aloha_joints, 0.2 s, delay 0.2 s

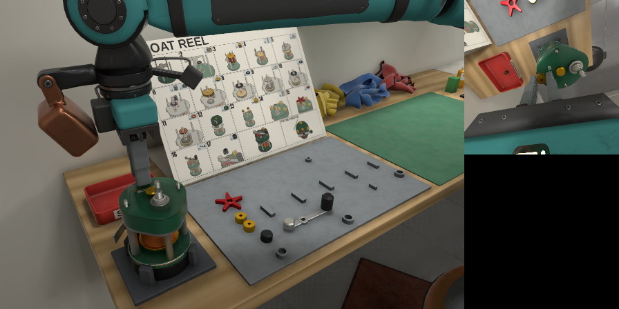R joints -21 23 70 0 87 -22, 835 293 139, 0 0 -100, -68 73 0, 19. Camera 579 667 409, 26 -83 -49, -96 -29 -2
[-0.363, 0.401, 1.218, -0.001, 1.517, -0.382, 0.17]

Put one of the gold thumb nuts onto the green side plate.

[-0.363, 0.402, 1.219, -0.002, 1.516, 0.623, 0.13]
